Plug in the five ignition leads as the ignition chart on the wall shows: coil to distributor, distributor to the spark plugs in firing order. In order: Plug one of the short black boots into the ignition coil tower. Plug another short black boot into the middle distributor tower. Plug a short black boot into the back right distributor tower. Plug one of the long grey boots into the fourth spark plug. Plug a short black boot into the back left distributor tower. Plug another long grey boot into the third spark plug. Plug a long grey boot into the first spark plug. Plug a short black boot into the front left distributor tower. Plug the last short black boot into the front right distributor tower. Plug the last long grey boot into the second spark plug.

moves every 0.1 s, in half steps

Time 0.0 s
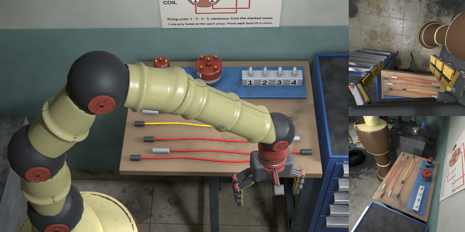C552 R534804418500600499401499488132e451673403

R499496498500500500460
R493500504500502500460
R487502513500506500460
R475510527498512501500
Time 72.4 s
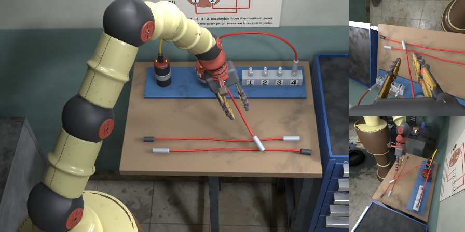C552 R524839515531595491406529481039e457695463

R534550496490468521500
R534548494490468521500
R532548493490468521500
R527550494492468520500
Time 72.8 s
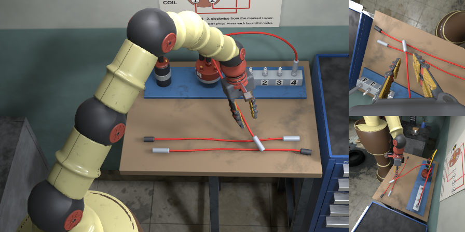C552 R531850515518598489410512459039e468706465

R524548496492472517500
R523540494493476514500
R517526496495482511500
R509514496497488507500
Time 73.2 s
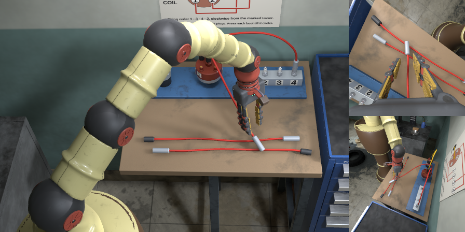C552 R536858514509599486416500445039e476716467

R504504495
hold
hold
hold
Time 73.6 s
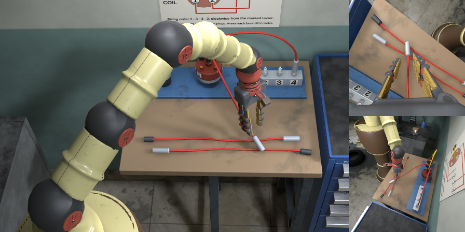C552 R536859514509599486417500444039e477717467

R499496498
hold
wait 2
R502500489505500504500
R507504478512498507500
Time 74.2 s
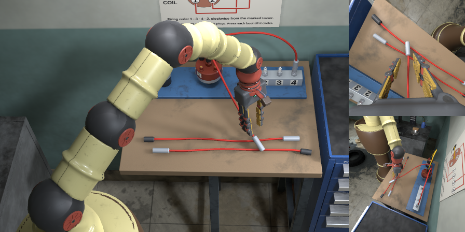C552 R536859514508599487417500444039e477717467

R514512464518498512500
R518516459522498514495
R515528466519498511500
R511536481514500507500
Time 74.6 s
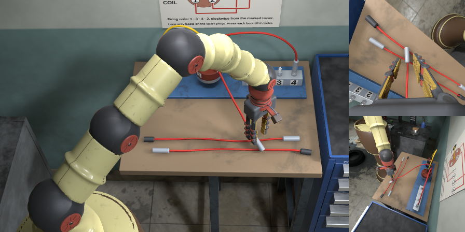C552 R540863507500600500418501443039e484717459

R500540493507500503505
R496534498
R494524499
R495512496
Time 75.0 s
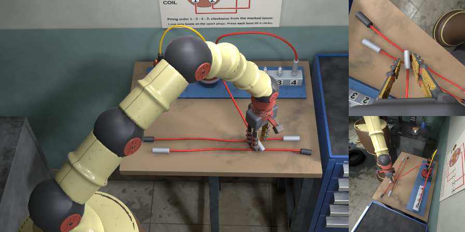C552 R540871506499600503418501443034e487722460

hold
hold
R499496498
R499496498500500500466
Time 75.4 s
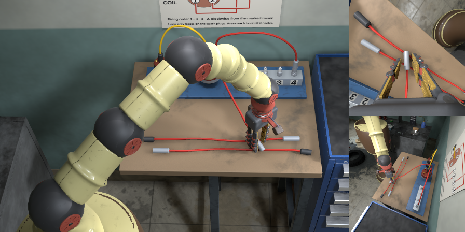C552 R540872506499600503418501443034e487723460

hold
R499496498
hold
hold
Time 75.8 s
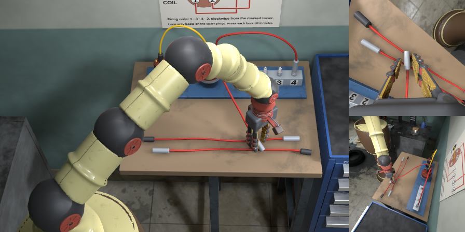C552 R540872506499600503418501443032e487723460

hold
hold
hold
hold
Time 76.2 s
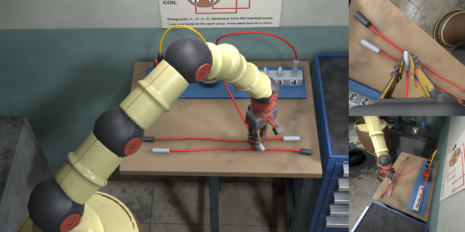C552 R540872506499600503418501443017e487723460

hold
hold
hold
hold
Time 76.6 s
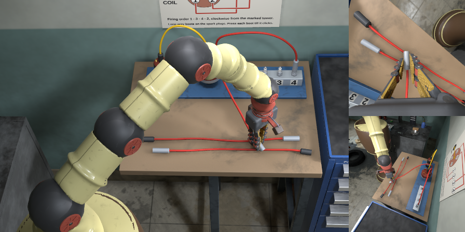C552 R540872506499600503418501443017e487723460

hold
R497488499
R499480503503500501500
R505470514507504503500
R511464527512508504500
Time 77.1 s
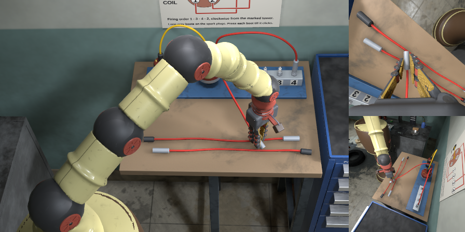C552 R541869508498600505418502443017e487721459

R518460548519512507500
R525460565524516508500
R529462579530518509500
R531460585533520509500
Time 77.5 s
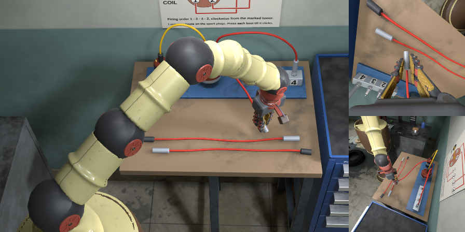C552 R545862520495598521412505453017e488722458

R533458584536520510500
R533456581536522510500
R533458581536522510500
R534460586536522510500
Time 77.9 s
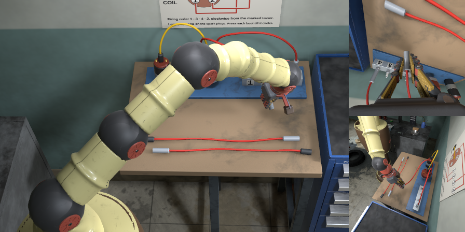C552 R553854538493590543406508468017e491726458

R532464587536520510500
R535464587537522509500
R533466581536522510500
R529466575536522510500
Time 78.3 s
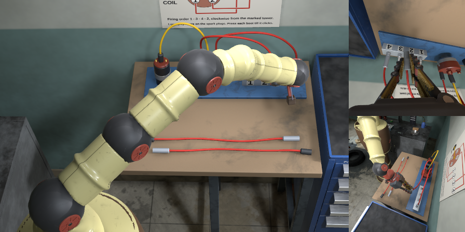C552 R560847556495577564401506484017e494734459

R525474570536522510500
R519486564534522508500
R512498550532520508500
R506504537528516505500
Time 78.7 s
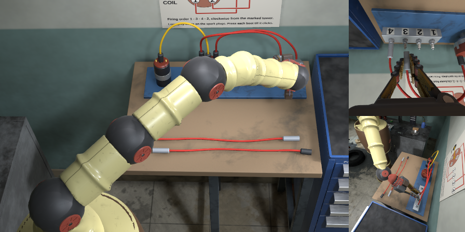C552 R565845569501560580400502499017e495742462

R505504521519512504500
R500502510512508504500
R499498503
R496498501503502501500
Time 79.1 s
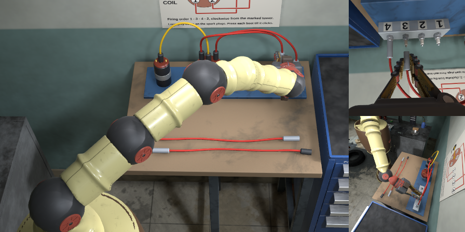C552 R566846573504552585400499505017e495746463

hold
R496496498
hold
hold
hold
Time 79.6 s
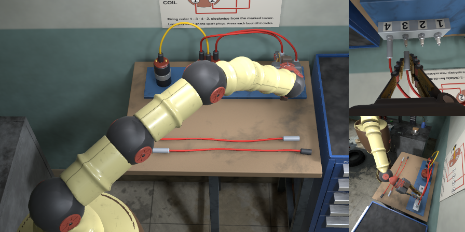C552 R566846573504552586400499506017e495747463

hold
hold
R495494496
hold
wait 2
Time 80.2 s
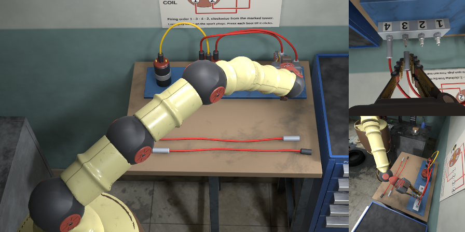C552 R565846573504552586400499506017e495746463

R497500495507500500500
R498506494513500501500
R499516491514500500500
R497518492512500499500
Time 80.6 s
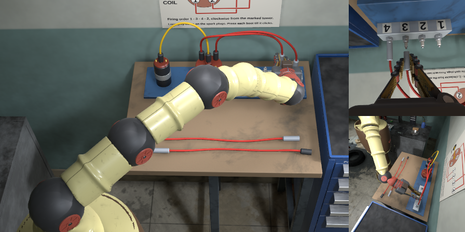C552 R566849572504545589400499506017e497750462

R497520495507500500500
R498516497
R498518497
R497520495
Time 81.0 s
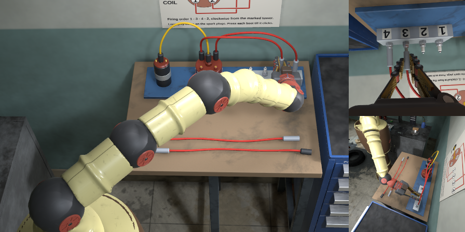C552 R566853572504543590400498505017e498755462

R496522493500502500500
R496524493
R494524494
R494526494
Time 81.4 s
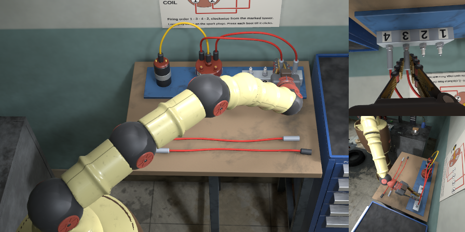C552 R566855572505541591400499506017e498758462

R494526494
R494520494
R495504496
R496492498
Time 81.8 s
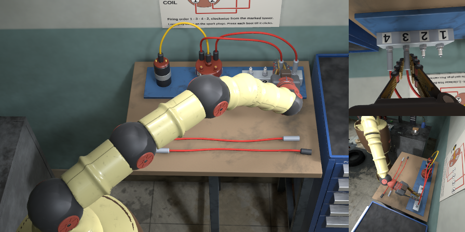C552 R566856572505542591400499506017e498759462

R496490498
hold
hold
R495488496502500499515
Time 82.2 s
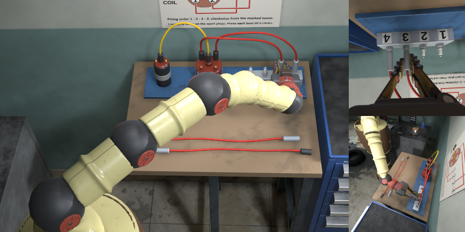C552 R566856573505543590400498506017e498757462

R495488496502500499510
hold
R495488496500500500500
hold
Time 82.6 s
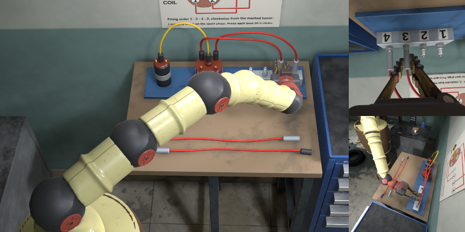C552 R566855573505543590400499506021e497756462

R497492495
R498502497
hold
hold
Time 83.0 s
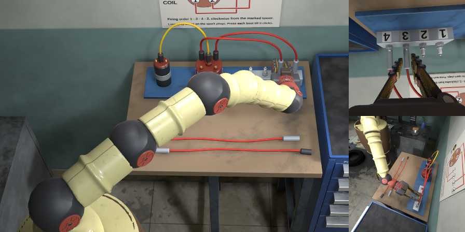C552 R566855573505543590400499506027e497756462

hold
hold
hold
R498492489
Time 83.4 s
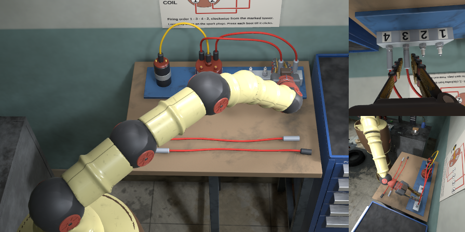C552 R566855572505543590400499506027e497756462

R498488482
R497482471499498498500
R495478460498496497500
R496480455494492494500
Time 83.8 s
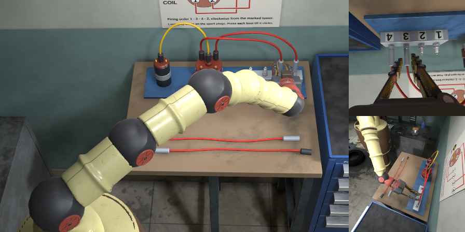C552 R565852566504544590400500505027e498751460

R496482455489486491513
R495492457485478486500
R495500457482474483500
R496504459479472480500
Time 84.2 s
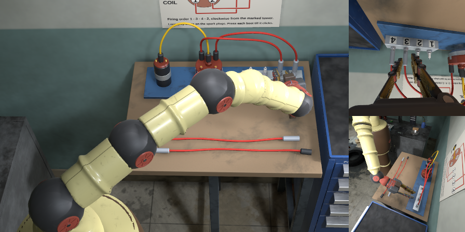C552 R565852558496554584401510489030e500747456

R498500461478472478500
R496502459477472480500
R496504459478472481500
R498504461479472480500
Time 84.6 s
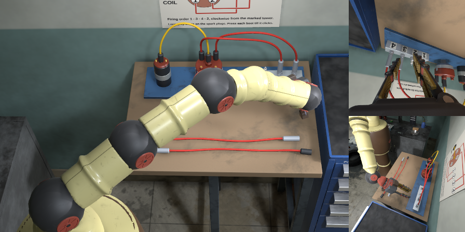C552 R565853550489567573408521467040e500744454

R498506461478472478500
R498504461478472478500
R496504462477472480500
R496504462478472481500
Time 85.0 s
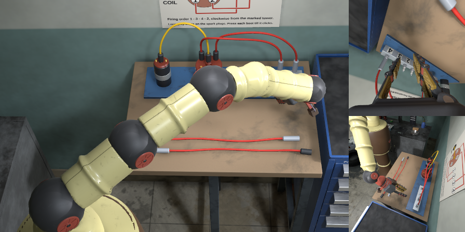C552 R565855543487579560420527446040e500742454

R498504461478472481500
R498504458478472478500
R498504458478472478500
R496504459478472478500
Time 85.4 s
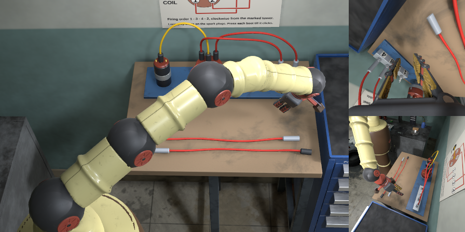C552 R565857535488589544437528428040e499739454

R496502462477472480500
R497502463477472480500
R497504463477472480500
R498506461478472478500
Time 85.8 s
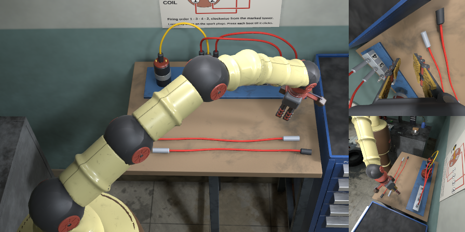C552 R565858528495596528457523413040e496735456

R499504460479472480500
R499504460479472480500
R499504460477474480500
R499504462477474480500
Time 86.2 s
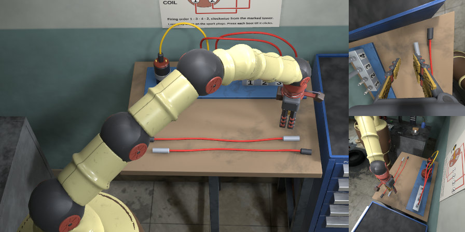C552 R565860520505599513478514404040e493731458

R497504463478472478500
R498500468479474480500
R496502469482478483500
R496502476488486489500
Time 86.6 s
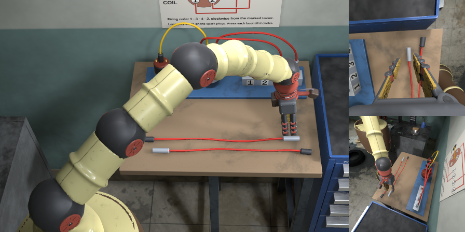C552 R565861513516599502496503400040e490728460

R497500485493492493500
R497496492495496496500
R497496495
hold
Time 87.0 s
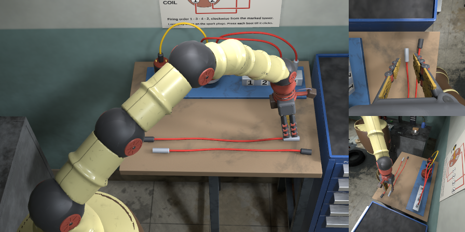C552 R565862512518598500498500400040e489727460

hold
R498506497500500500492
R501520497
R502540496500502500500
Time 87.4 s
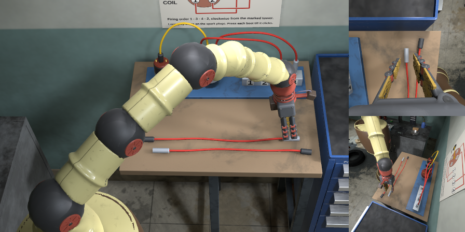C552 R565865512518598499498500400040e489729461

R505550497
R504548495501502497500
R502536496
R498522497
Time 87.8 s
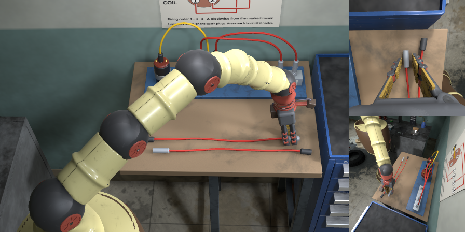C552 R566875512519598499497499400032e492736462

R497512495
R498502497
R498504497500500500500
hold
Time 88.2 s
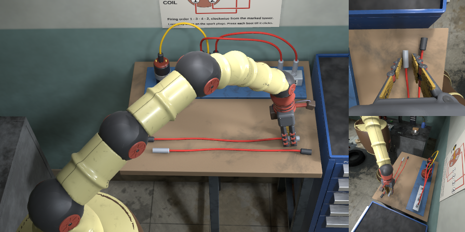C552 R566875512519598499497499400032e492738462

R499502498500500500468
hold
hold
hold
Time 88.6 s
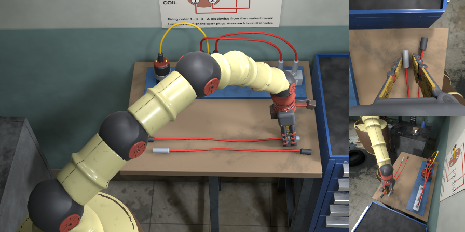C552 R566875512518598498497499400031e492738462

hold
hold
R497502499
hold
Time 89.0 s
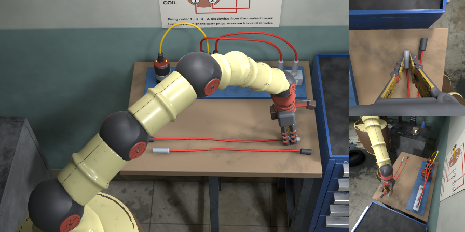C552 R566876512519598498497499400017e492738462

hold
hold
hold
hold
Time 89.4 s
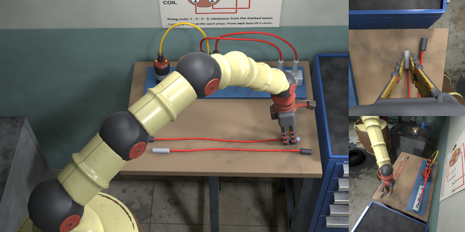C552 R566876512519598498497499400017e492738462

R497494499
R496486501503502501500
R494474506505504504500
R493464512508508509500
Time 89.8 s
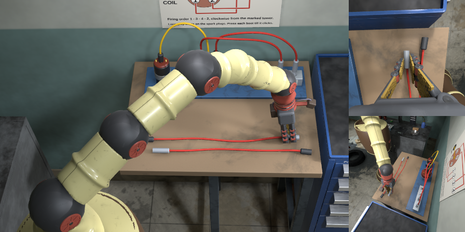C552 R566873513517599500495501400017e492737462

R487462521512514514500
R483466528517520518500
R480472538519524521500
R480474542522524522500
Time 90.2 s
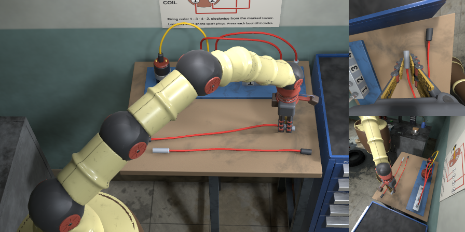C552 R563867520505599510480511403017e492735461

R479476543523524523500
R476474543523526523500
R474470544523526523500
R475470546523526523500
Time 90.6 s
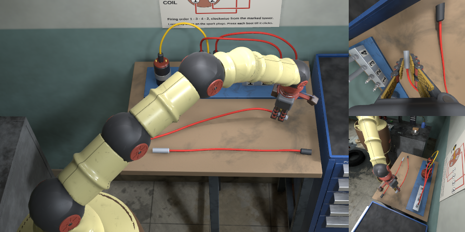C552 R559862529493597525460520410017e494736459

R475472546524526525500
R475474546524526525500
R477476545523524523500
R479474543523522523500
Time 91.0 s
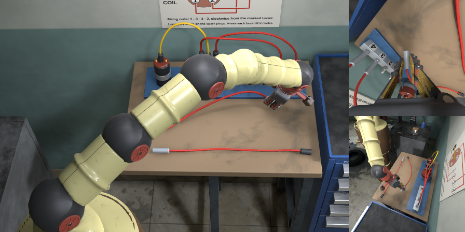C552 R554858539483590541442525423017e495737458

R477474542525522526500
R476474543526520528500
R477476542525516529500
R480474542525512529500
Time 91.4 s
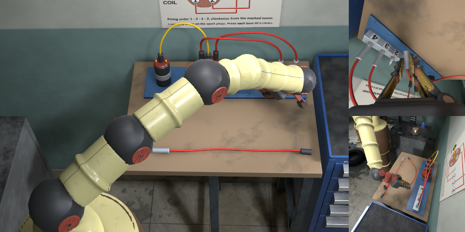C552 R550853548474577558428524435017e497740458

R480472542527512530500
R477472542527512530500
R477470542527512530500
R477472542527512530500
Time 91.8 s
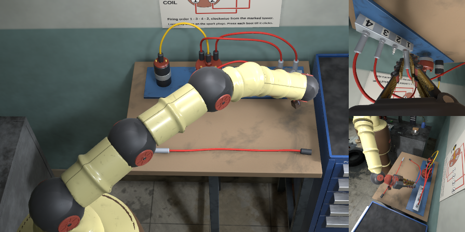C552 R547848558465559573418518445017e499747458

R479474543527512530500
R477478542527512530500
R481484539527514530500
R481492537527514530500
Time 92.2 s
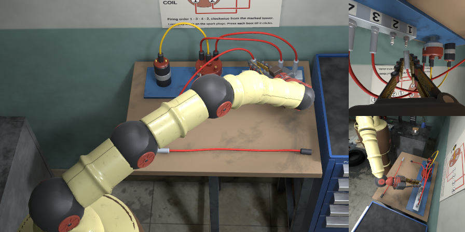C552 R543845567462537585411510456017e499755459

R484500533523512528500
R485506527520508523500
R488508518516506516500
R491506508511506509500
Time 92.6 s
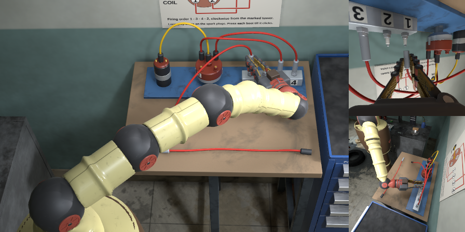C552 R541847572463520590408502461017e499767461

R494498502506504506500
hold
hold
hold
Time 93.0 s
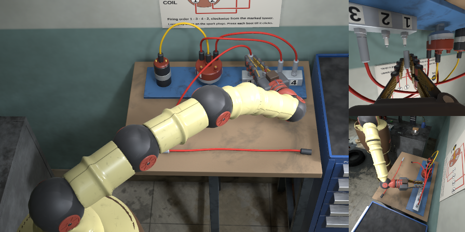C552 R541847573463518591407501462017e499768461

R499502498499500503500
R500508500501500504500
R498514501501500504500
R498516501501500504500
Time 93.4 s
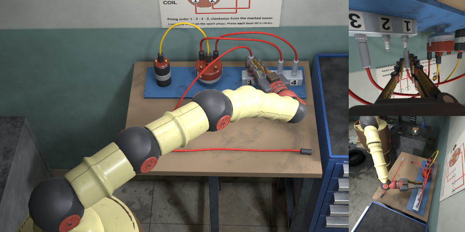C552 R541850573462518591407498462017e499772461

R497516499
R498518497
R497516495
R494522494
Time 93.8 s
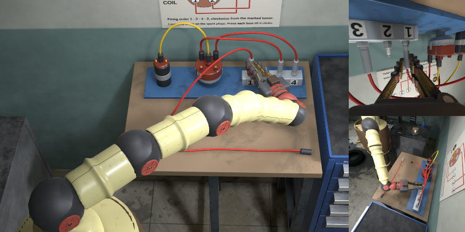C552 R542854573463516591407498462017e499778461

R493524493
R491524494
R491526494
R489528495
